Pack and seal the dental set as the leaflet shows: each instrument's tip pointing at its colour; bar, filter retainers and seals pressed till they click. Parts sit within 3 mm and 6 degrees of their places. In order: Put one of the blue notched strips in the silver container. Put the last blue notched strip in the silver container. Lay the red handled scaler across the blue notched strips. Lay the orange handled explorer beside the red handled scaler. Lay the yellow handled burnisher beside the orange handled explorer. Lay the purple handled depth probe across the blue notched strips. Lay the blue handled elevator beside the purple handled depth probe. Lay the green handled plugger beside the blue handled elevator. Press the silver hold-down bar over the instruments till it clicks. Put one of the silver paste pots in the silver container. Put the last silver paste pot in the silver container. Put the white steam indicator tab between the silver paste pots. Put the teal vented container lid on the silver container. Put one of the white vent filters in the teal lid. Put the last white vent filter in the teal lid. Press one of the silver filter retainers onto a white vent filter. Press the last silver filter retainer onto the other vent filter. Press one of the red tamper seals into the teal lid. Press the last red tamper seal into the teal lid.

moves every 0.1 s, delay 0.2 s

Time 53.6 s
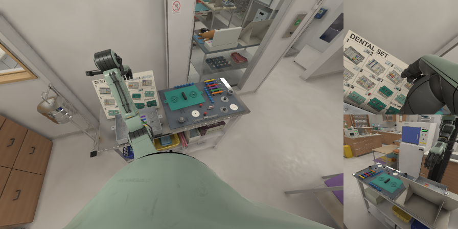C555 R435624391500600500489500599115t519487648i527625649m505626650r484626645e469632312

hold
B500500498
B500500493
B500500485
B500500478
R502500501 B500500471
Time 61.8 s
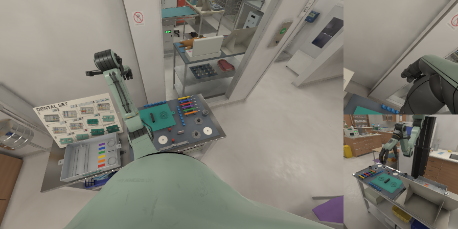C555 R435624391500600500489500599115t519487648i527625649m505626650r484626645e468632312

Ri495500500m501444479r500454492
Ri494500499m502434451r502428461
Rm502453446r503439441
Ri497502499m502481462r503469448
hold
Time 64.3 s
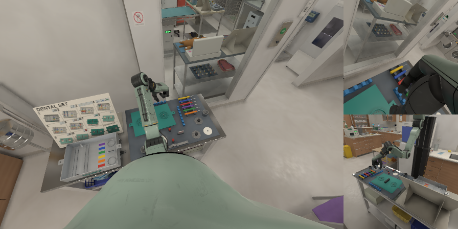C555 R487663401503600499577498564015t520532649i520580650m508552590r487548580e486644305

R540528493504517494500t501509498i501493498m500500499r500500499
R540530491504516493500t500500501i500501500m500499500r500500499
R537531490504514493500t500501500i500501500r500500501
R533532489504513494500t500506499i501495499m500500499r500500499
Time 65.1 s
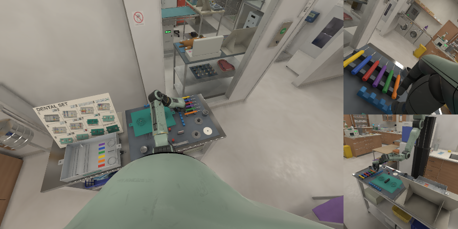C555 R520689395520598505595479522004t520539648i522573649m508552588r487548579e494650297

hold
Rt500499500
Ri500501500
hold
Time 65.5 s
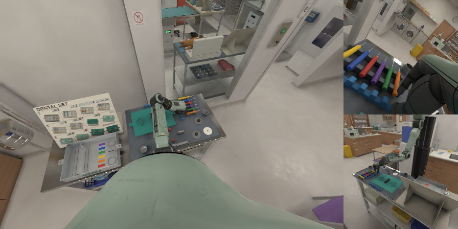C555 R522693394522597505595478520010t520536649i521576650m508552589r487548579e495651296

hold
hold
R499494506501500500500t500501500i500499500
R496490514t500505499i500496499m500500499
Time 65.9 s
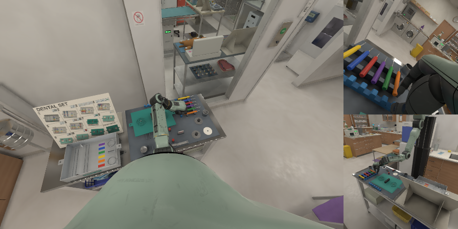C555 R522693394522597505595478520010t520535649i521577650m508552589r487548579e495651296

R493493527t500501500i499500500m499500500
R491499536t500503500i500498500m499500500
R491505532500499500500t501508498i501493498m500500498r500500498
R493509521t500499500i500501500m500500501r500500501
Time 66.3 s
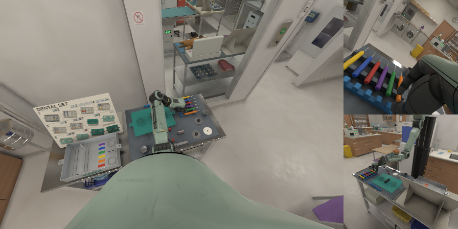C555 R520691401522597506595477519006t520538648i521575649m508552589r487548579e493647302

R497506509i500502501r500500501
R499501502r500500501
hold
hold
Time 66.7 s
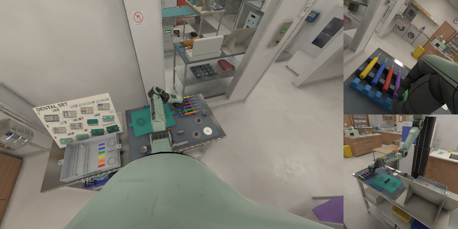C555 R517693410522597506595477520005t520539648i521574649m508552589r487548580e491639312

R500495502503499501500
R500491503506498502500
R500498503505498502500
R500507504504499501500
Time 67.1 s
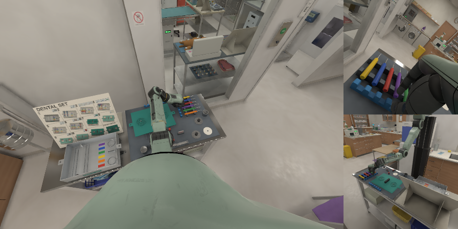C555 R517692411521597508595478520008t520537648i521576650m508552590r487548580e492640311

R500507504
hold
hold
hold
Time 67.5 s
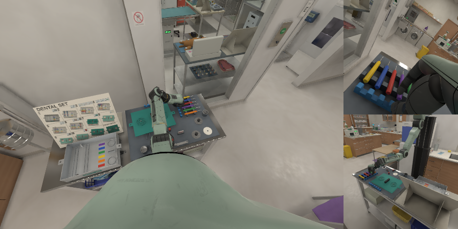C555 R517693413519597514595478521008t519537648i521576650m508552590r487548580e492642309

hold
hold
R500508500
R500516499
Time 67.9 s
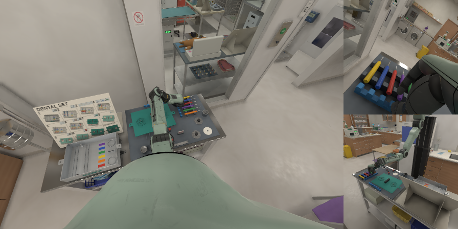C555 R517693413519597514595478521008t519537648i521576650m508552590r487548580e492641309

R500516499
R500512500
R500506500
hold
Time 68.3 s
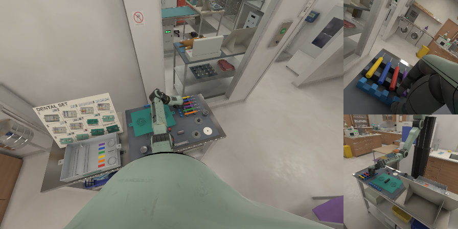C555 R517699412519597514595478521008t520537648i521576650m508552590r487548580e492641309

hold
Rt500501501i500498500
Rt500504500i500494500
Rt500505500
Rt500506500i500495500
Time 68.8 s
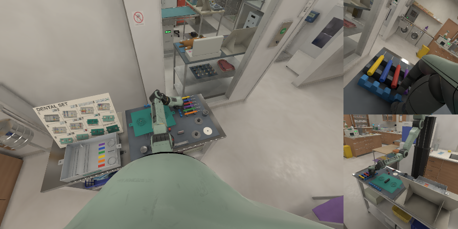C555 R517700413519597514595478521008t519537648i521576650m508552590r487548580e492641310

Rt500505499i501496498m500500499
Rt501509497i502491496m500500496r500500497
R500499500t501512496i502487495r500500496
R500489500t501513496m500500496
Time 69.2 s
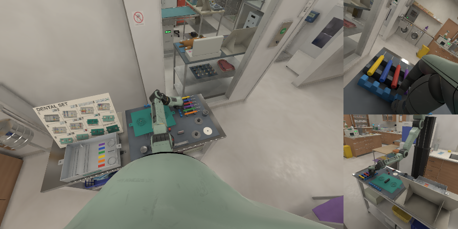C555 R517700413519597514595478521002t519541649i521571651m508552590r487548580e492641309

R499478499m501500496r500500497
R493468495500499500500t502513496r500500497
R485465490500496500500m500500496r500500497
R476472484500491499500m500500496r500501497
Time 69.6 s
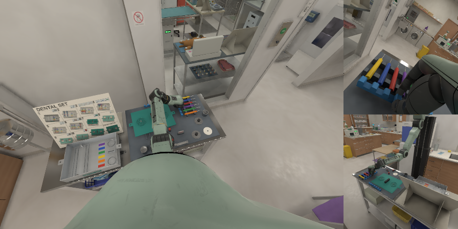C555 R517695412519597514595478521001t519541648i522569649m508553585r487549576e492642309

R470483479500486499500r500501497
R466492476500482499500m500500496r500501497
R466497476500482499500
R467500477500482500500m500500497r500501497
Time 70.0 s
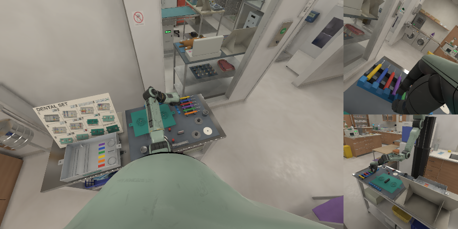C555 R509684407518597517593478530000t519542648i522569649m508553581r487549572e490648299

R467501478500482500500m500501498
R468501479500482500500
R469501479500481500500m500501499r500501499
R470501479500481500500
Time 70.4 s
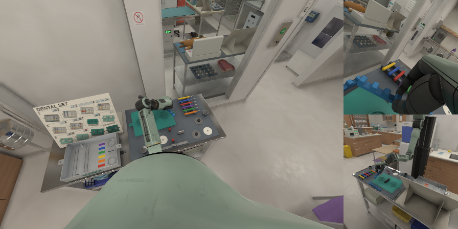C555 R492682396513597522579476557001t519542648i522569649m508553577r487550568e490656283

R471501479500482500500
R472500481500482500500
R472500481500482501500
R472501481501482501500
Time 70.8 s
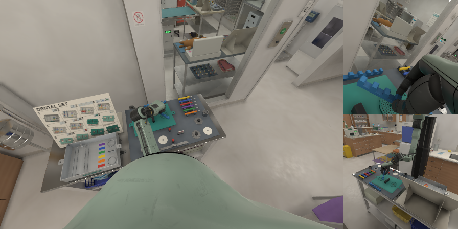C555 R478682387507597525559476577001t519542648i522569649m508554576r487551567e492660271

R472501481501482500500
R473500481500482500500
R473500482500481501500
R473501483500481501500
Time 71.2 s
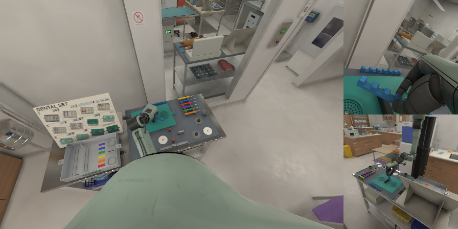C555 R465682378501596527536474590001t519542648i522569649m508554576r487551567e495662261

R474501482500482501500
R474500482500482501500
R474500483500482501500
R473500483500482501500
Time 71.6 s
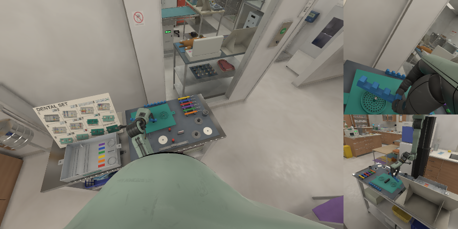C555 R453682370493596526509474596001t519542648i522569649m508554576r487551567e498663254

R473500483501481501500
R474501483501481501500
R474501483500482501500
R474500483500482501500t503513496i502489497
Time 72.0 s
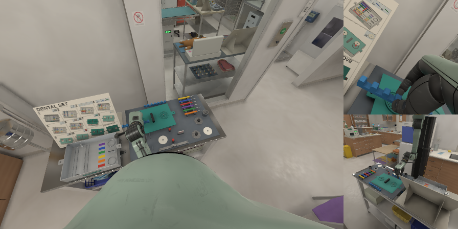C555 R443682363487596525485474595001t519542648i522569649m508554576r487551567e501663250

R474500483500482501500
R474501483499481501500
R473500483499481501500
R473500483500482501500
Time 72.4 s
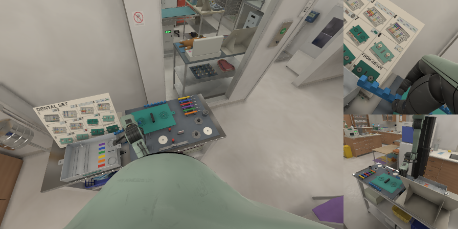C555 R429682354479596520457472586001t520542648i522570650m508554576r487551567e501663249

R473501483500482501500
R473501483500482501500
R472500483500481501500
R471500483499481501500
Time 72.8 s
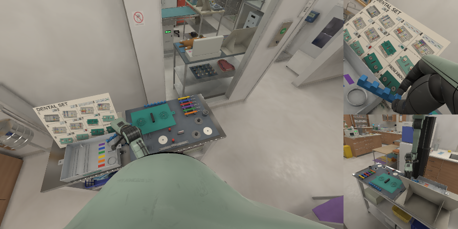C555 R417682346474596514435472570001t520542648i522570650m508554576r487551567e500663252

R471500483499482501500
R471500483499482501500
R471500482499482501500
R470500482500482501500
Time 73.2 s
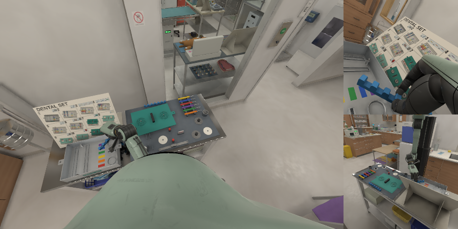C555 R406682339471595508419471552001t520542648i522570650m508554576r487551567e496663257

R469500481500481501500
R468500481499481501500
R468500481499482501500
R467500480499482501500
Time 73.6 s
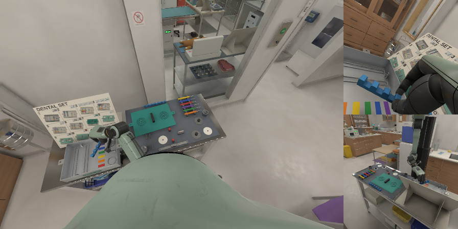C555 R391682329469595499408470524001t520542648i522570650m508554576r487551567e489661263

R465500479499482501500
R464500478499482500500
R463501477499482500500
R461504476499486501500
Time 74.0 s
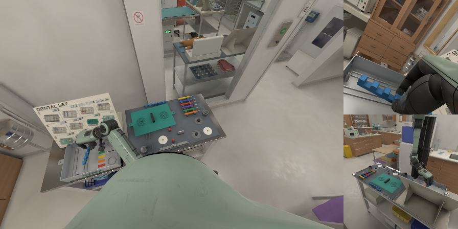C555 R378682321470595490405470501001t520542648i522570650m508554576r487551567e480658271

R460508476500491501500
R467518481
R476527487500499500500
R485528493
